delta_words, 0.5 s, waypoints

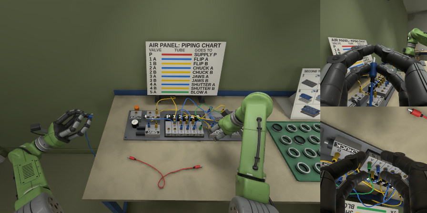R 257 580 399, -15 95 26, -86 0 -50, 21, tips 18 -19 146, 18 18 146, -18 19 146, -18 -18 146. L -281 439 374, 82 -37 44, 49 6 -87, 0, tips 18 7 146, 18 -6 146, -18 -12 147, -18 12 146. Base. Head 0 46. Camera 739, 0 72 70, 100 0 0

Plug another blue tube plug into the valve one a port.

R right 0t500500500i500499500m500500500r500500500 L left 31 up 73 near 1 tipaway 6 ccw 4 tipright 8t500498499i500504498m500506498r500495498 B500500500
